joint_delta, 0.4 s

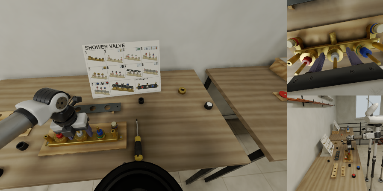R joints -107 106 90 132 78 79 -26, 510 231 68, 0 -1 -100, 6 -100 1, 68. Torso joints 592. Base. Head -6 47. Camera 249 -8 563, 68 -7 -73, -10 -100 0

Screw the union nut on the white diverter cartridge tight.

R500500500500500500500458 B500500500
